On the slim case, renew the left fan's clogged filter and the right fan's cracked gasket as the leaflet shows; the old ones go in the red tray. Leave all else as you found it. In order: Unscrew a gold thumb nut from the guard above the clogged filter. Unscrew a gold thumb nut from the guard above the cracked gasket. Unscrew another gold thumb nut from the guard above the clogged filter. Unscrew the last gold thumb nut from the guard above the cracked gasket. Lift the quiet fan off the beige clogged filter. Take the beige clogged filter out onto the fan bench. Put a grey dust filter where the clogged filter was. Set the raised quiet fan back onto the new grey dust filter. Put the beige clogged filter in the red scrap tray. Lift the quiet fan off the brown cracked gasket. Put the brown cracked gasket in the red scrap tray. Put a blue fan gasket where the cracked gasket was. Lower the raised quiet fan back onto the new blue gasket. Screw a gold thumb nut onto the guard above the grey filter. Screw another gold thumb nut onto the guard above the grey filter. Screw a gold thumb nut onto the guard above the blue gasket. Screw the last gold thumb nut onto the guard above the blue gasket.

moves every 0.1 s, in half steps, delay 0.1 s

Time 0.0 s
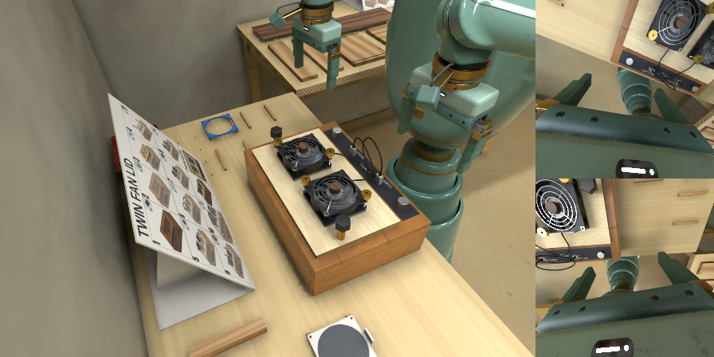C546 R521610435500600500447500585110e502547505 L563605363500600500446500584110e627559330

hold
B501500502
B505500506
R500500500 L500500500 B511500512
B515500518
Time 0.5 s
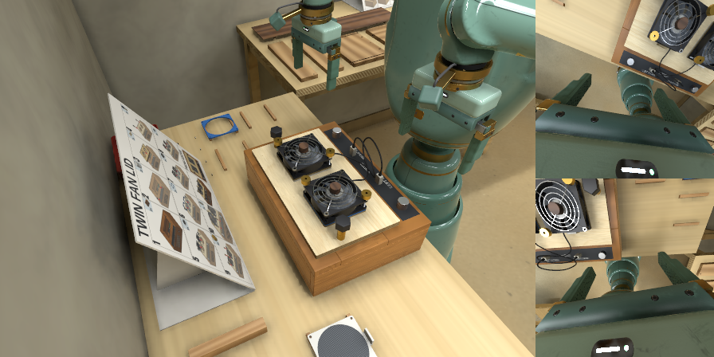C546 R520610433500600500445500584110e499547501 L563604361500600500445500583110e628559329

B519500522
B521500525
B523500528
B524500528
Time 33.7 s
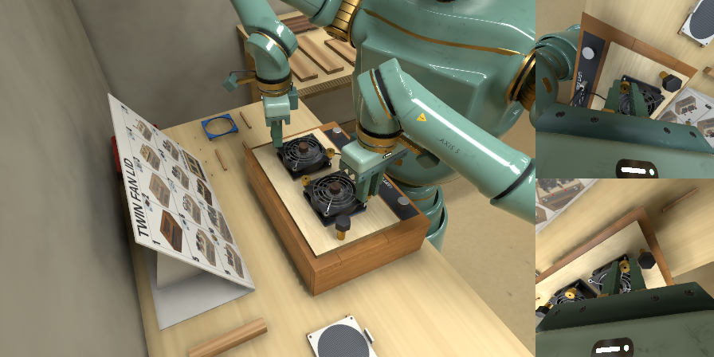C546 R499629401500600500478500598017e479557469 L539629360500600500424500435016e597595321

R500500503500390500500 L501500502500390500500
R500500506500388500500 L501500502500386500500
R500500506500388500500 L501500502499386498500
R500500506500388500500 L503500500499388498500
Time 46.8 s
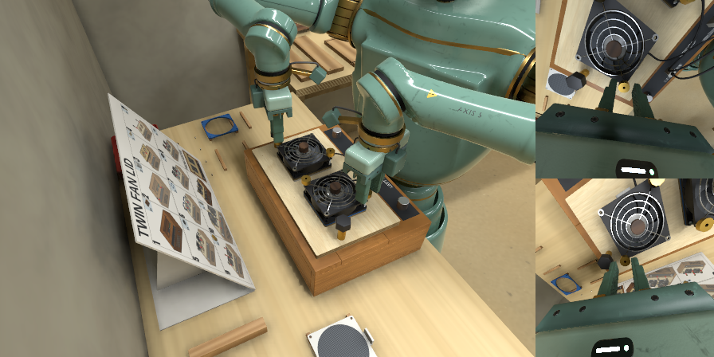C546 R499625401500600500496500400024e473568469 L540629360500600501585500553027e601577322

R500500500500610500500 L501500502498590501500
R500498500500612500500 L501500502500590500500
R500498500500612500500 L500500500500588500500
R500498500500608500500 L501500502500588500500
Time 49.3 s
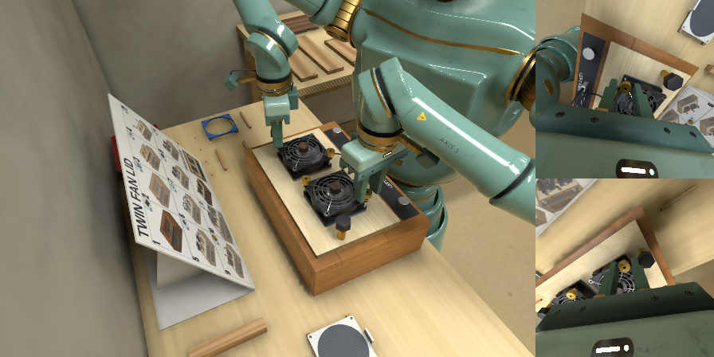C546 R499629401500600500493500600017e481553469 L539629360500600500415500447017e596598322

hold
hold
R500498503500476500500 L503498503500474500500
R500500503500434500500 L504498502500430500500
R500500503500406500500 L504498502500400500500
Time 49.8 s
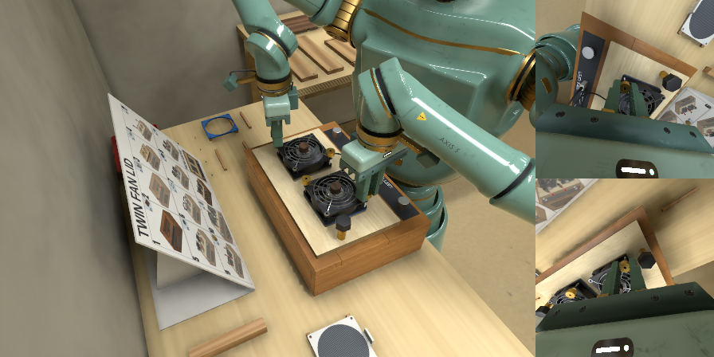C546 R499629401500600500478500598017e479555469 L539629360500600500424500435016e596595321

R500498503500396500500 L504498502500392500500
R500498503500392500500 L504498502500388500500
R500500503500394500500 L504498502500388500500
R498500504500394500500 L504498502500388497500
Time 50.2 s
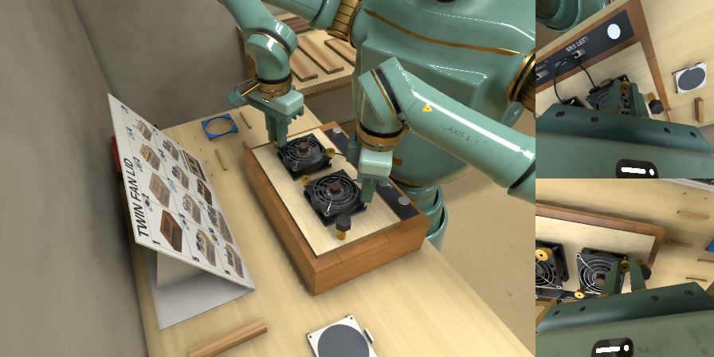C546 R499628401500600500416500554017e475564469 L539629360499600500496500400016e599586321

R498500504500396500500 L503498503500390497500
R497500505500394500500 L503498503500388497500
R497500505500394500500 L503498503500388500500
R495500507498394501500 L503498503500388500500
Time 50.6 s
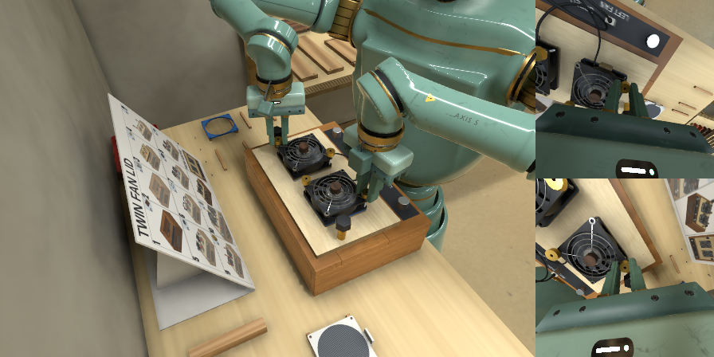C546 R499628401501600500403501478017e472572468 L539629360499600500571501430016e601576322

R494500505498394501500 L503498503500388497500
R494500505500394503500 L503498503500388497500
R494498505500396503500e492544494 L503498503502390499500
R493498504500394503500 L503498503502388499500
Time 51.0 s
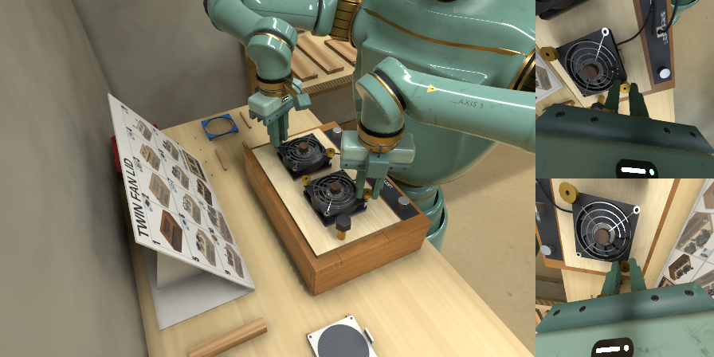C546 R500628401501600500448500415017e470581467 L539629360499600500600501506016e602567325

R493498504500394503500 L503498503502388499500
R491498502500394503500 L503498503500388497500
R491498502497392503500 L503498503500388497500
R491498502497394503500 L503498503502390499500
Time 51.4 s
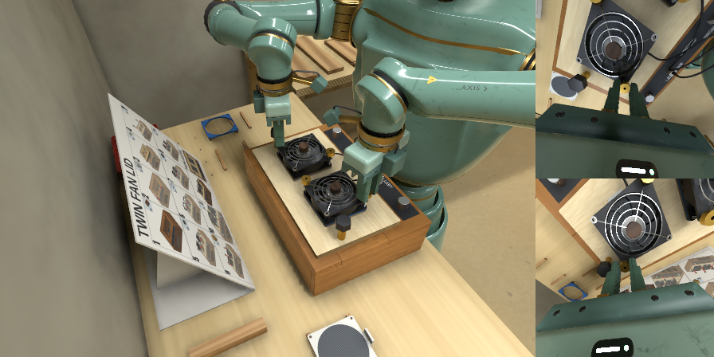C546 R500628401501600500525500403017e469589465 L539629360499600500562501578016e603558329

R490498501497394503500 L503498503502388499500
R492498499497396503500e500526494 L503500503502388499500
R492498499497396503500e500512497 L503500503500388497500e500476518
R493498498497396503500e500504500 L503498503502388499500e501492507
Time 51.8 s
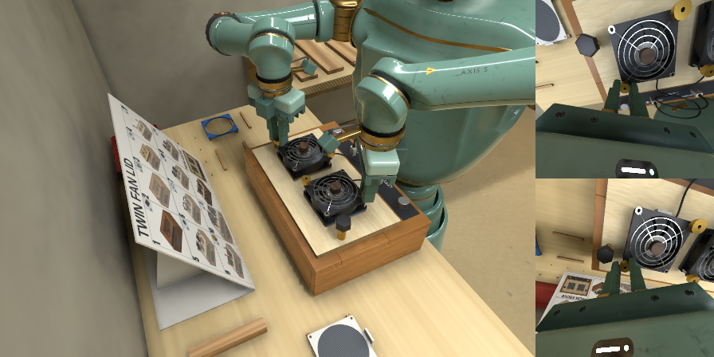C546 R499628402501600500587499451017e469595464 L539629360499600500482500598016e603550335

R493498498500396503500e500500500 L501498502502390499500e502500499
R494496500498418501500 L503496503500414500500e502504496
R496490498498460501500e500494500 L501492504500458500500
R496488498 L501490504
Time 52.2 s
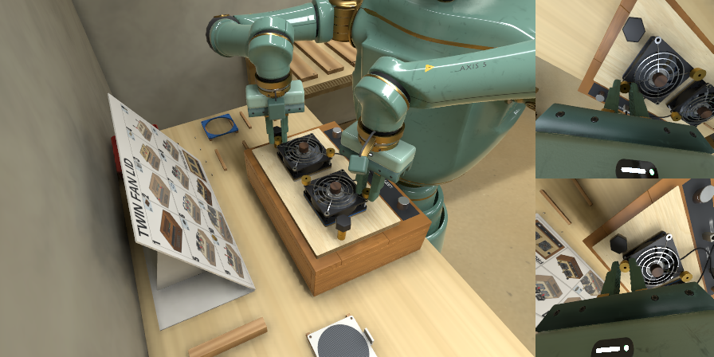C546 R499628402502600500599498515017e469595464 L539628360500600499424500565016e603550334

hold
hold
hold
R497486500 L501488504
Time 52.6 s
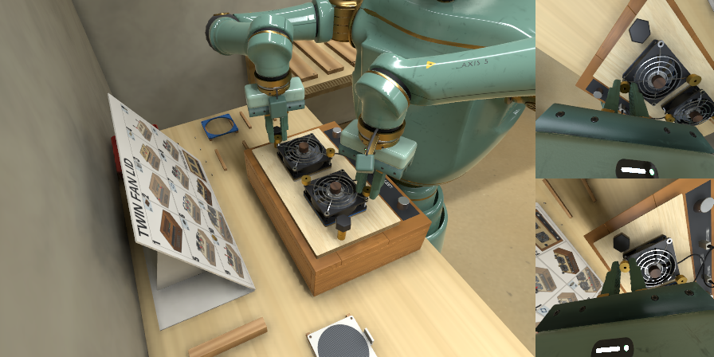C546 R499627402502600501599498516017e469594464 L540627360500600499423500563016e603549335

R496476501497506503500e501468504 L497478503502502499500
R493476498498536501500e501454510 L475478493500514500500
R489480496500568500500 L450484483500526500500
R479488492500584500500 L425492470500536500500
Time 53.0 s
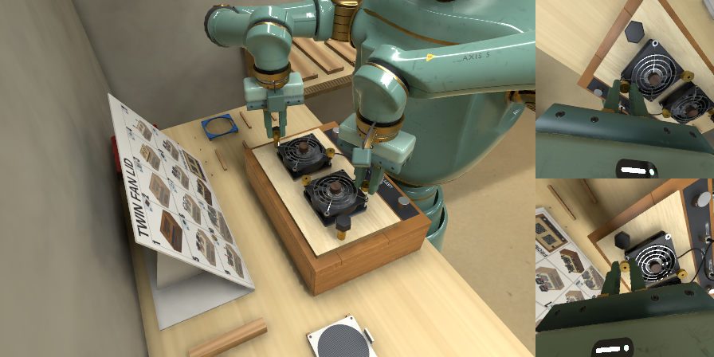C546 R498623401500600500600500497017e469585466 L536623359500600500428500569016e600551335

R477498489500586500500 L412500463500542500500
R479504492500586500500 L416516465498546501500
R483508496500588500500 L428534470498544504500
R490516498498588501500 L459548483498528504500
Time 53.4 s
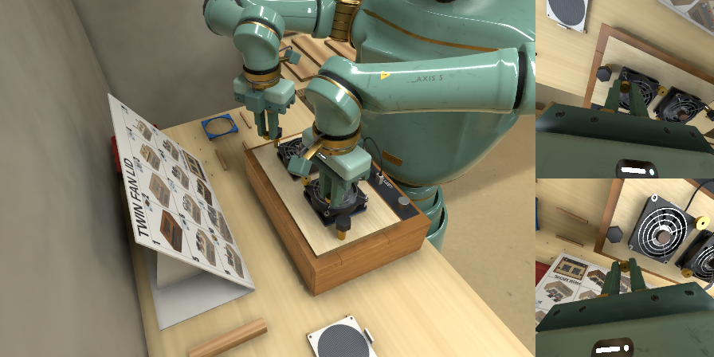C546 R493623399500600500577500436017e470580467 L518625352501600500453500588016e586562336

R499526498498580501500 L486554493
R503540497500548500500 L499544498498502501500
R504550499 L499532498
R502548499500502500500 L499522498
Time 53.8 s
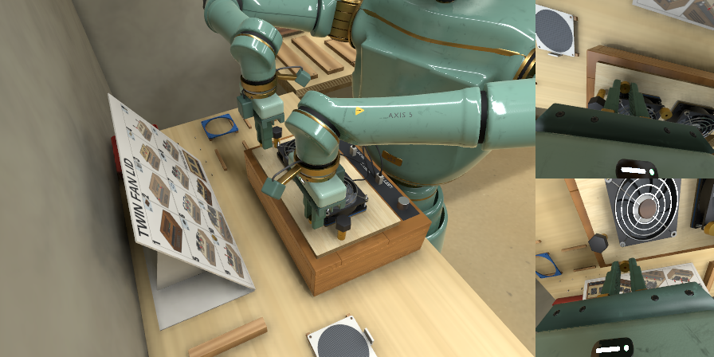C546 R492631399500600500539500408017e470581467 L514635350500600500461500592016e583568334

R499536498 L500514500
R500522500
R501512502
R501506502
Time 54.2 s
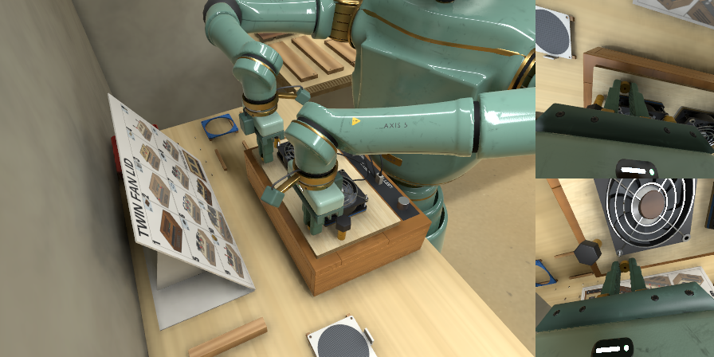C546 R492638398500600500539500408017e469585467 L514638350500600500461500592016e583569334

hold
hold
R501504502500500500514 L500500500500500500515
L500500500500500500513
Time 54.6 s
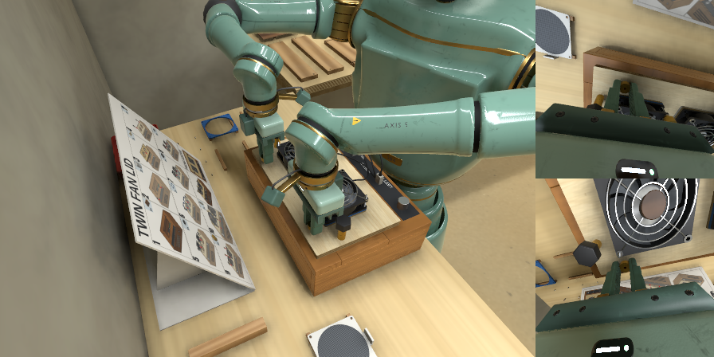C546 R492638398500600500539500408025e469585467 L514638350500600500461500592031e583569334

hold
R500498500
R500486500 L501488502
R498468501 L500468503
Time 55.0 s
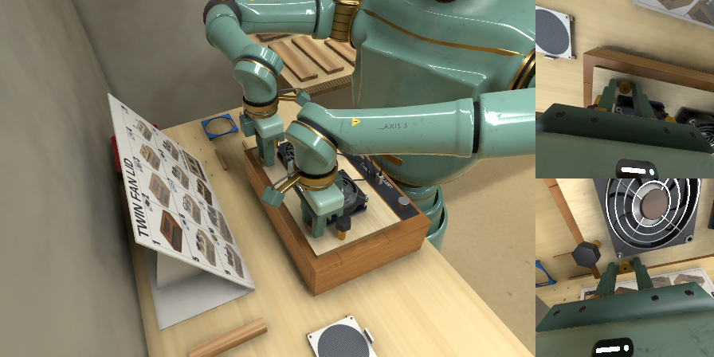C546 R492637398500600500539500408031e469585467 L514637350500600500461500592029e583569334

R500450503 L500448503
R500436503 L501434502
R501436504500524500500 L503438500500524500500
R502450511500568500500 L503458503500566500500
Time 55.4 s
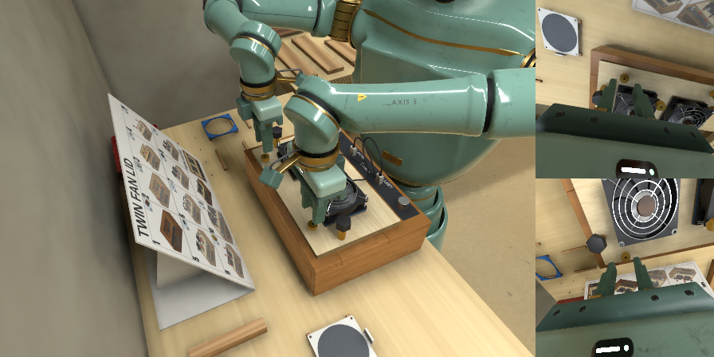C546 R492625399500600499532499405031e471576468 L514625350500600500468500595029e585563336

R506468522502596499503 L501478507500596500500
R511482530502606499500 L501488513500604500500
R513492536500606500497 L499492517499604498500e490526495
R512496540500608500500 L500496521499606498500e489526496
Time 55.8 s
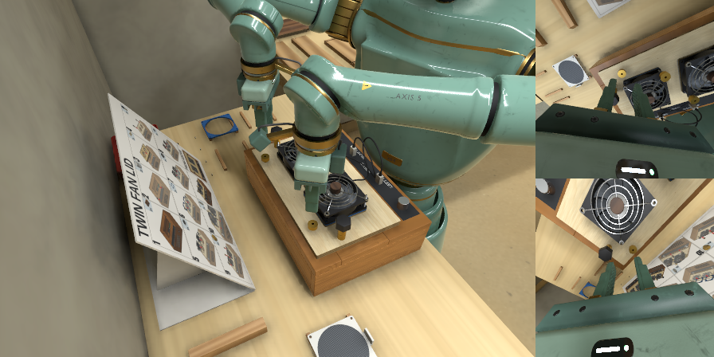C546 R493621405500600500457499410032e473566475 L514621352500600500542500591029e584569334

R509496543500608500500 L500500524500606500500e490530495
R510496545502606499500 L500504527500606500500
R511496543502606499500 L500504527500606500500
R513498542502606499500 L498502528500606500500
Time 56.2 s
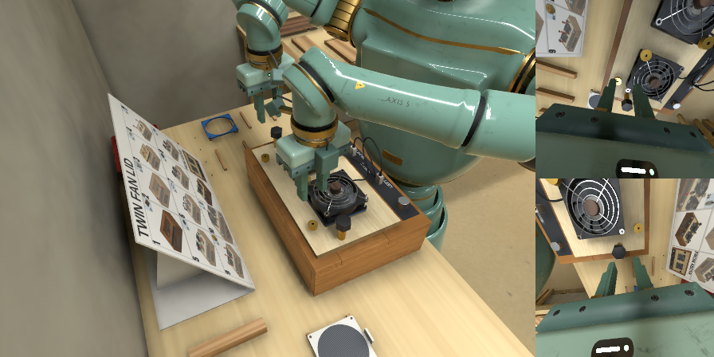C546 R495620414500600500405500470029e477557484 L514622358500600500595500531029e581576333

R512498540500606500500 L497502527498604501503
R514496543500606500503e512490540 L500502527498606501500
R513496542502600499500e499510541 L502502527500604500496
R509498537502588499496e496516535 L500502527500604500500
